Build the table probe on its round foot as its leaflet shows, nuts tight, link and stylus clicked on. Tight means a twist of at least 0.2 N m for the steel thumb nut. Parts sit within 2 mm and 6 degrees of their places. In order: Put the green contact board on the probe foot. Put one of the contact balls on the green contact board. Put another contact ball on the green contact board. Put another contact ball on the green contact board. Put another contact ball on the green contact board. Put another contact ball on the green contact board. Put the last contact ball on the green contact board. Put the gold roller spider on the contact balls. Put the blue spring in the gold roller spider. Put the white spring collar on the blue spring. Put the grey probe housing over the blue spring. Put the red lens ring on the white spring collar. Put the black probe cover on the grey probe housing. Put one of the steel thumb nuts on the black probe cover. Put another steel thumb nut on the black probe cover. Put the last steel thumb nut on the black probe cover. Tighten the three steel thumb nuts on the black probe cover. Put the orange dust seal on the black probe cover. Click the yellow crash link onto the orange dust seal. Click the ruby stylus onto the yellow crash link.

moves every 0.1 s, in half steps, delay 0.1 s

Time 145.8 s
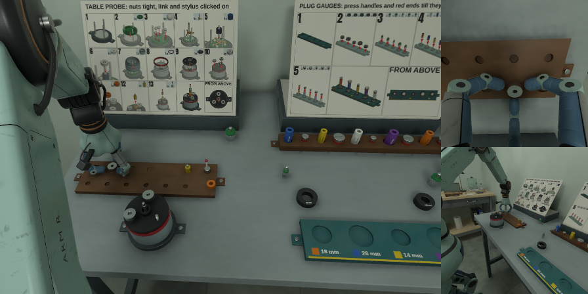C547 R427645367500600500417500556037t500473632i523513632m477513633e450526305

Rm505498500
Rt500503500i496498500m504497500
Rt500502500i496498500m504497500
Rt500503500i496498500m504497500
Rt500498500i496497500m499500500
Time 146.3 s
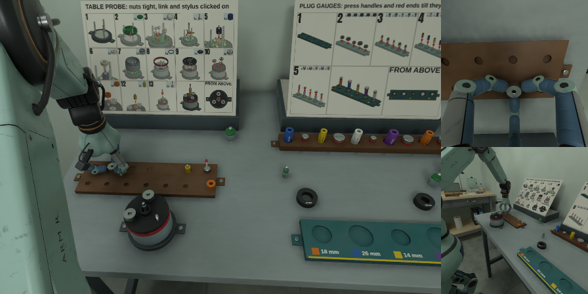C547 R427645367500600500417500556024t500480633i517510632m483510633e450526305

Ri496497500m499500500
Rt500502498i498498498m504498497
Rt500507497i494496495m510495495
hold
R501498499t500507497i492496495m509494495
R504480496
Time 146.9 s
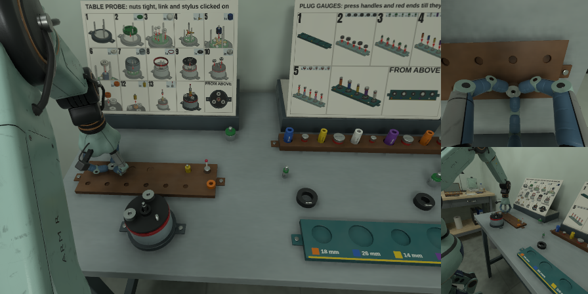C547 R427645367500600500417500556020t500480632i515508631m485510632e450526305

R510460487m508493494
R528450466
R546452446
R554456435500498500500t500507496i492496495m509493494
R557460430t500508495i490495494m511493492
